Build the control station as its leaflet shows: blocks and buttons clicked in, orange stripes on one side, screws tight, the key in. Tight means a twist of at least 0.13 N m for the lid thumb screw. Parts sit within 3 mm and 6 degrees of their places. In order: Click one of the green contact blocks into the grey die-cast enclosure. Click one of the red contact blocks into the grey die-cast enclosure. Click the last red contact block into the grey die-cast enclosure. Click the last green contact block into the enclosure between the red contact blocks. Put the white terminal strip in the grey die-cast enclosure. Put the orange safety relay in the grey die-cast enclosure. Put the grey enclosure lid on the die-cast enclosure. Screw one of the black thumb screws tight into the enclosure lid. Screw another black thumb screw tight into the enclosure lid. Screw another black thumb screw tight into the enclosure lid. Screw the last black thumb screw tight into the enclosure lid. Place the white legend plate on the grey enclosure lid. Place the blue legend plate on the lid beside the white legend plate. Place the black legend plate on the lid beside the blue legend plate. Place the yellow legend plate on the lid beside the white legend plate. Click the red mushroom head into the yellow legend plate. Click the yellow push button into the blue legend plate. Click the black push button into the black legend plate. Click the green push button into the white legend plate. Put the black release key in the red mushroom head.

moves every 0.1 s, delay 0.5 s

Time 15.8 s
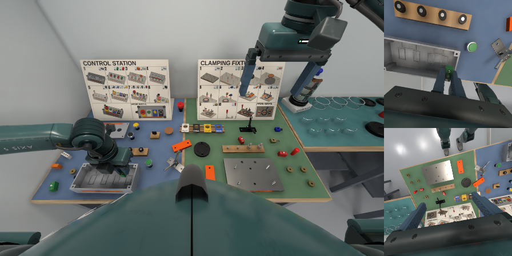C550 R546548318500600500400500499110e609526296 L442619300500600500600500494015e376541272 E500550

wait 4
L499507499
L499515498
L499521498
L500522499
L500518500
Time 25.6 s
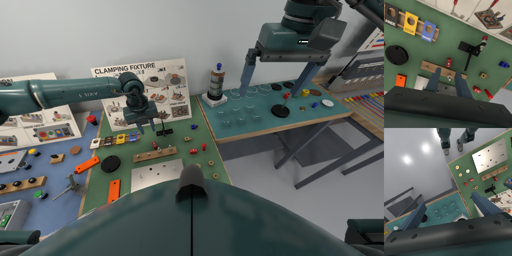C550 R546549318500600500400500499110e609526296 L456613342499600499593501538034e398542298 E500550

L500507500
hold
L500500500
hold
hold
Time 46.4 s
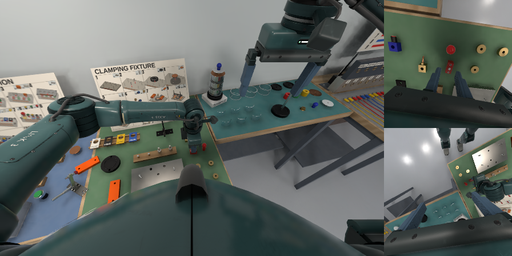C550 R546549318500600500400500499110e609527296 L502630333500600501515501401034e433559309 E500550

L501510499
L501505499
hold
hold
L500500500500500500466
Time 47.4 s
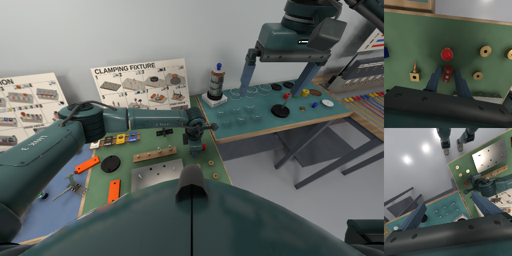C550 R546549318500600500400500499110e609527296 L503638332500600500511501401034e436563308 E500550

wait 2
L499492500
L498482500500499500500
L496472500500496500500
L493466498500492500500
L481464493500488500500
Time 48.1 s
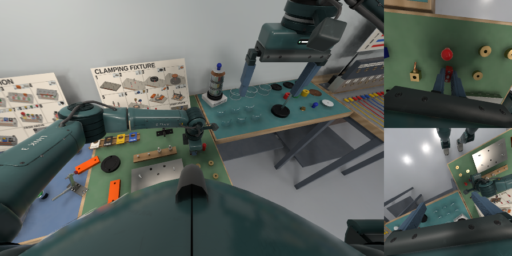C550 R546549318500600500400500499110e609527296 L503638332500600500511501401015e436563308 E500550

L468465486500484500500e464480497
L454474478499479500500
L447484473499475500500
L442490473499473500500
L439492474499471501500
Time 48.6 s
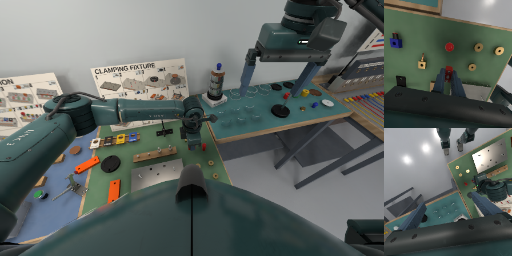C550 R546549318500600500400500499110e609527296 L501625332500600501519501402015e432557309 E500550

L437492475499470501500
L436492476499470500500
L437492475500471500500
L439493474500472501500
L443494475499474501500
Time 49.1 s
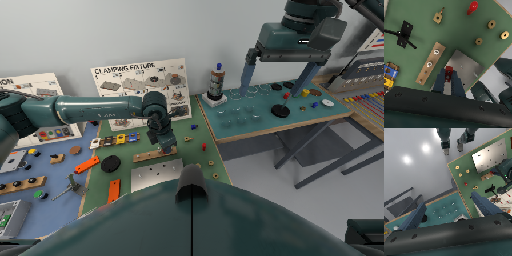C550 R546548318500600500400500499110e609527296 L474614319500600501559501419015e405550301 E500550

L446495477499476500500
L452497480499481500500
L458498482500484500500
L465498484500488501500
L470499486500491500500
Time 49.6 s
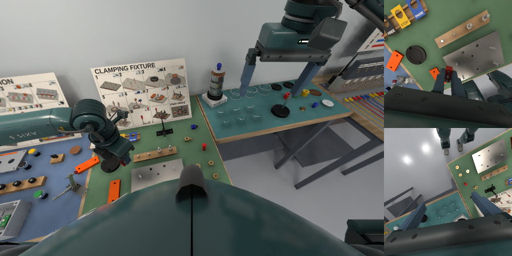C550 R546548318500600500400500499110e609527296 L444610307499600501590501457015e378545273 E500550

L478503490500493500500
L486507494500495500500
L494506498499497501500
L498503499
L500501500500500500500
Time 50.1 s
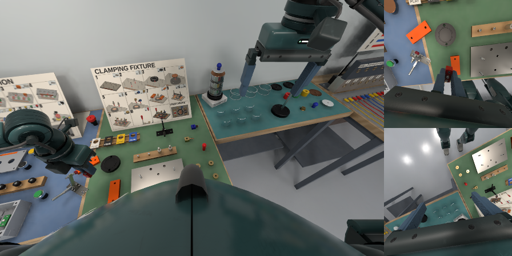C550 R546548318500600500400500499110e609527296 L420608296499600500599501490015e368538244 E500550

hold
hold
hold
B499504502
B497511507
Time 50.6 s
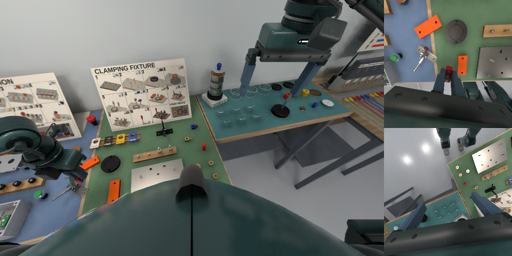C550 R546548318500600500400500499110e609527296 L413610293499600500600501498015e367536237 E500550

B494518512
B492524516
B491529518
B490532520
B489532520
B490531520
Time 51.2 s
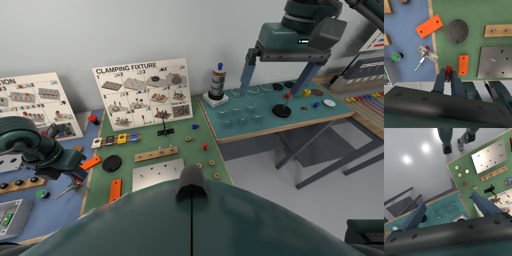C550 R545549318500600500400500499110e608527296 L413610293499600500600501498015e366536237 E500550

B491528518
B493524515
B494517511
B497510507
B499504503
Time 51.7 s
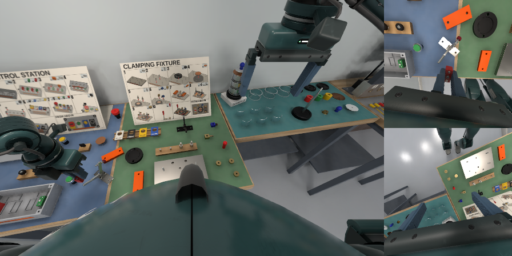C550 R546548318500600500400500499110e609527296 L413610293499600500600501498015e367536237 E500550

B502505503
B504511506
B506519510
B508526514
B509531517
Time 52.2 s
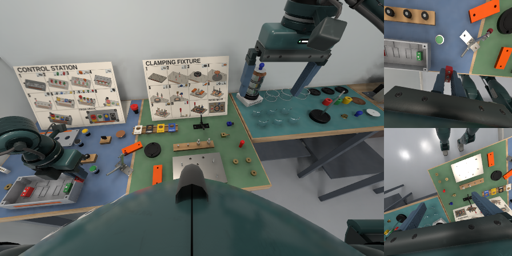C550 R546548318500600500400500499110e610527296 L413610293500600500600500498015e368536237 E500550

B509533518
B509533518
B510532518
B509530516
B508526514
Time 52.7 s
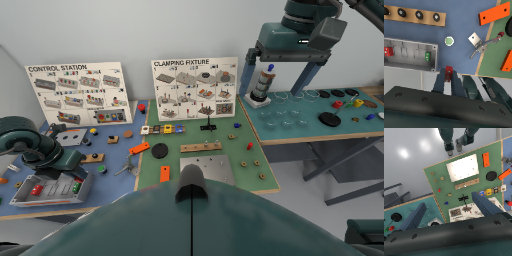C550 R546548318500600500400500499110e609527296 L413610293499600500600501498015e367536237 E500550

B506520511
B504513507
B502506503
hold
hold
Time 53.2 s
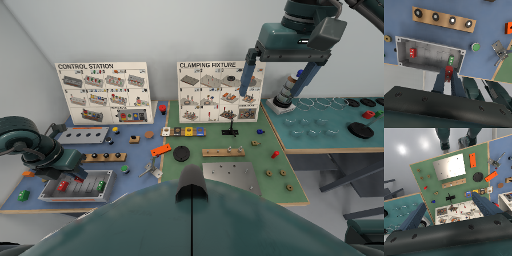C550 R546548318500600500400500499110e609527296 L413610293499600500600501498015e368535237 E500550

hold
hold
L500506500
L500512501
L501519501
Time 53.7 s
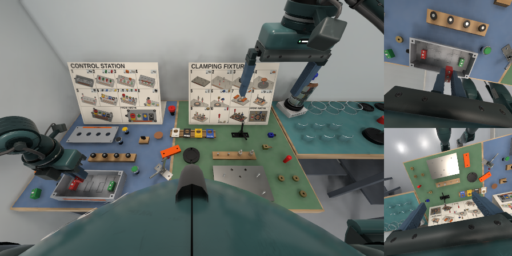C550 R546548318500600500400500499110e609527296 L413610293499600500600501498015e367535237 E500550

L501522502
L500521502
L500517501
L500513500
L500509499
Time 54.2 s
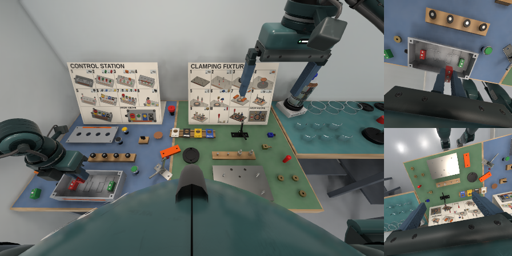C550 R546548318500600500400500499110e609527296 L413613293499600500600501498015e367536238 E500550

L500505500
hold
hold
hold
hold
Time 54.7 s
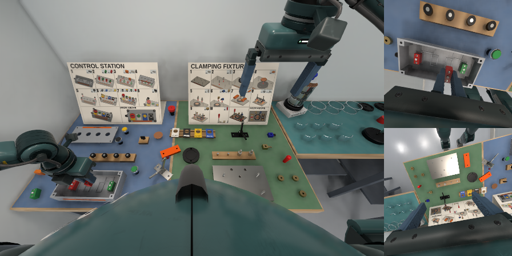C550 R546548318500600500400500499110e609527296 L413623294499600500600501498015e368538242 E500550

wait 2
L501507500
L502515501
L501520501
L501521500
L500517500
L500512500
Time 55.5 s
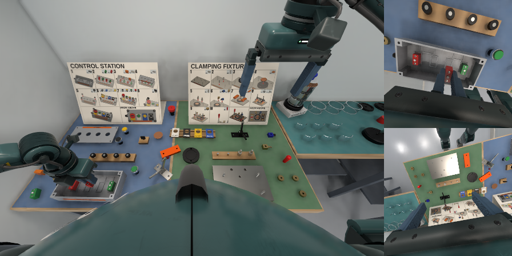C550 R546548318500600500400500499110e609527296 L413624294499600500600501498015e368539242 E500550

L500508499
L501505499
L501504500
L500505501
L501505501
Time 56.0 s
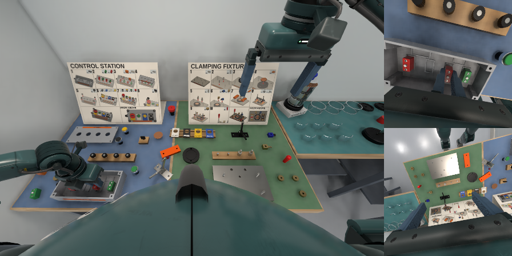C550 R546548318500600500400500499110e609527296 L414634294499600500600501498015e368542247 E500550

L501505501
L501505501
hold
L501503501
L501502501
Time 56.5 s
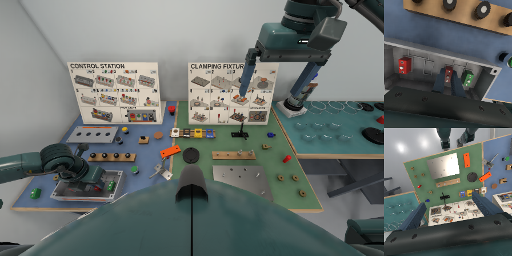C550 R546548318500600500400500499110e609527296 L414637294499600500600501498015e369543248 E500550

L501501501
hold
hold
L500500500
hold
hold
hold
L500500500500500500519
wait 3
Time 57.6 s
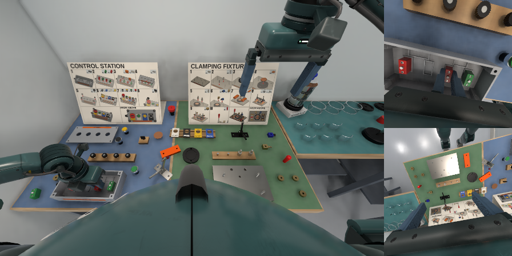C550 R546548318500600500400500499110e609527296 L414637294499600500600501498015e369543248 E500550

L500497500
L501491501
L502482501
L501472500
L492469499500498500500
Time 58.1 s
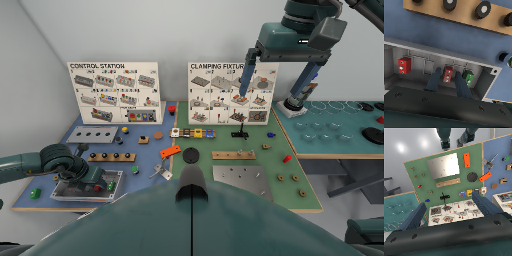C550 R546548318500600500400500499110e609527296 L414637294499600500600501498034e369543248 E500550

L476474497500495500500
L459481495500492500500
L445490494500489500500
L440497492500487500500
L439500493500486500500
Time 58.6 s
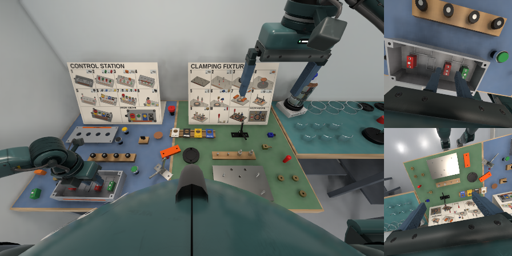C550 R546548318500600500400500499110e609527296 L414627294499600500600501498034e368541245 E500550

L442501494500487500500e502495482
L446502496500488500500
L452502497500490501500
L460504495499492501500
L469507495500494500500
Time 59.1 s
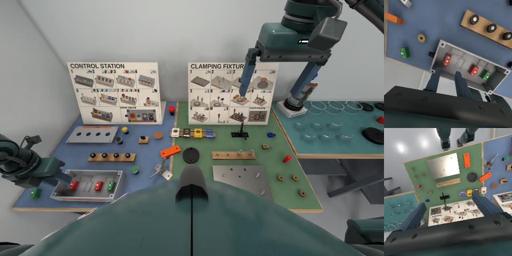C550 R546548318500600500400500499110e609527296 L388620291500600500599500517034e368531229 E500550

L480513496500495500500
L489516498500497501500
L495516500500498501500
L498511500
L500505500
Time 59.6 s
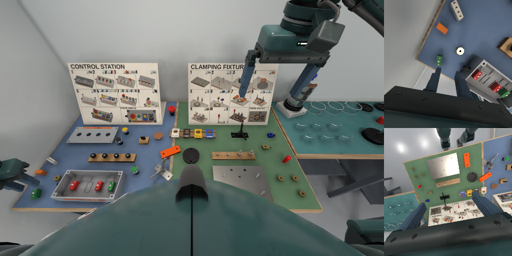C550 R546549318500600500400500499110e609527296 L363623288500600499593500536034e369530223 E500550

hold
hold
L500500500
hold
hold
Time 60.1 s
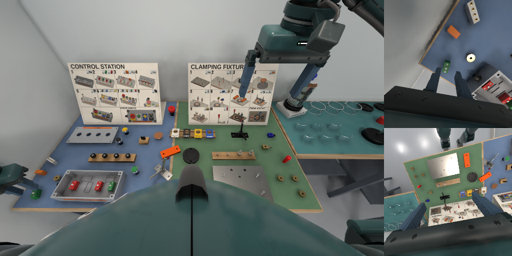C550 R546549318500600500400500499110e609527296 L358630287499600500592501540034e368532226 E500550

hold
L498506499500503500500
L496513498500505500500
L496517499
L497518500
L499515500
L500510499
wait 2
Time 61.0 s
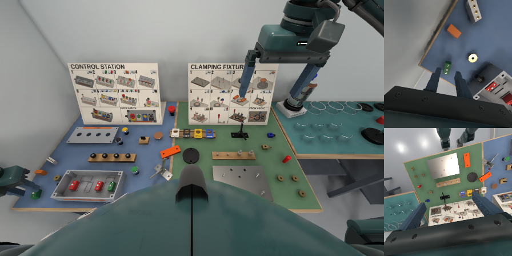C550 R546549318500600500400500499110e609527296 L357632287499600500593501536034e368532228 E500550

L500500500
hold
L500500500500500500466
hold
hold
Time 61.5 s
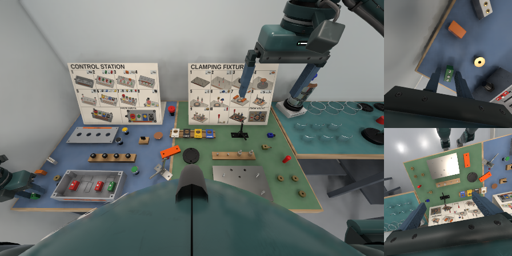C550 R546549318500600500400500499110e609527296 L357639286499600500593501536034e367534232 E500550

hold
hold
hold
hold
hold
L500492501
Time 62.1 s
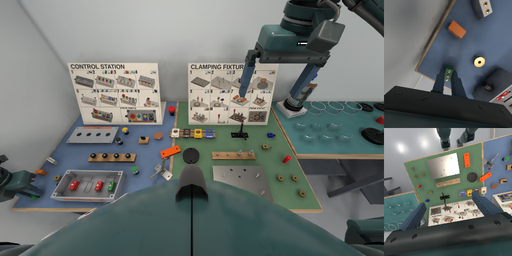C550 R546549318500600500400500499110e609527296 L357639286499600500593501536015e367534232 E500550

L500483502500501500500
L503473502500502500500
L508467501500504500500
L520465502500507500500e503494481
L534469505500510499500
L545479506500512499500
L552490507500513500500
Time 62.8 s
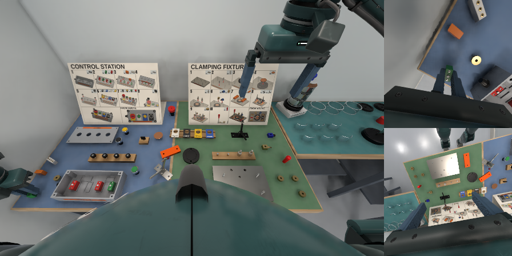C550 R546549318500600500400500499110e609527296 L357634287499600500594501535015e368533230 E500550

L553498507499513500500
L550501508499511499500
L544503507500509499500
L539503506500508500500
L531506505500506500500
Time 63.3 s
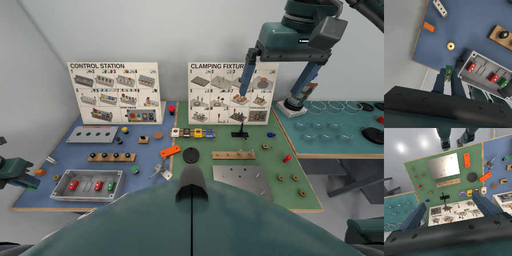C550 R546548318500600500400500499110e609527296 L373618289499600500598501519015e369529222 E500550

L522510503500504499500
L512513501
L505513500
L501508500
hold
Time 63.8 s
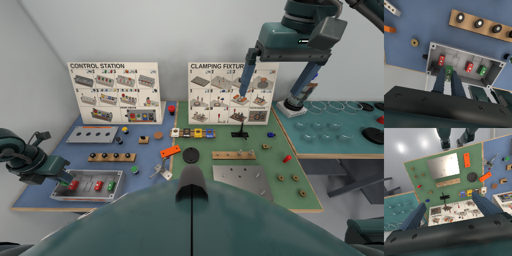C550 R546548318500600500400500499110e609527296 L397619293499600500600501500015e368532231 E500550

hold
hold
hold
hold
hold
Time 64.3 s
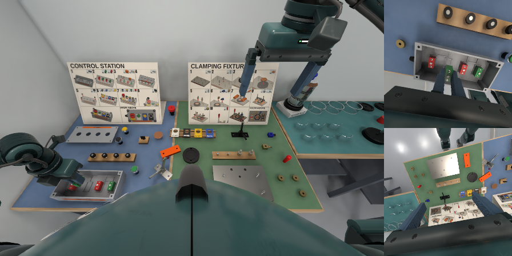C550 R546548318500600500400500499110e609527296 L402624293500600500600500498015e367535236 E500550

L500507500
L500515501
L500519501
L500519500
L500516499
L500512500
L500508500
L500506500
L500505500
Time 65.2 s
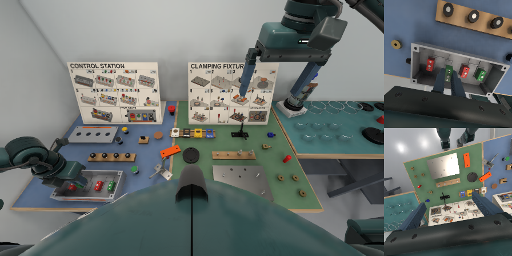C550 R546548318500600500400500499110e609527296 L402630294500600500600500498015e367537239 E500550

L500505500
L501505500
L501505500
hold
hold
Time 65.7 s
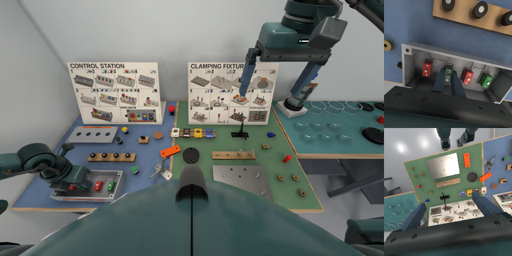C550 R546548318500600500400500499110e609527296 L402636293500600500600500498015e368539241 E500550

L501503501
L501501501
hold
hold
L500500500
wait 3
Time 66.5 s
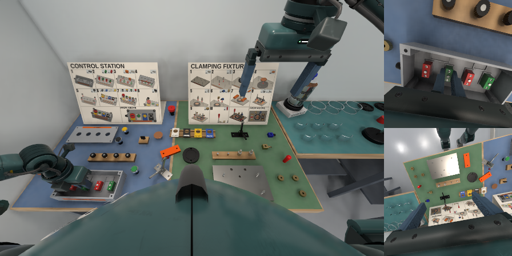C550 R546548318500600500400500499110e609527296 L402637294500600500600500498015e368540242 E500550

L500500500500500500519
hold
hold
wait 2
L500494501
L500485501
